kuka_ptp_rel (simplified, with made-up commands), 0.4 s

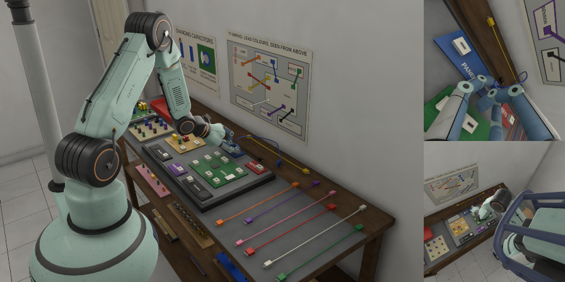R joints -28 41 122 -140 41 -138, 543 185 72, 77 -4 -63, 32 -84 44, 18, tips 0 -9 146, -18 -10 108, -16 16 148. Torso joints 320. Base. Camera -118 -802 758, 43 76 -49, 84 -53 -8

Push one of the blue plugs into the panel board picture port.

PTP_REL {A1 0.10, A2 0.65, A3 -0.11, A4 -0.53, A5 0.42, A6 0.56}
GRIP(3.4)
SET_index({index_x -0.2, index_y 0.0, index_z -3.6})
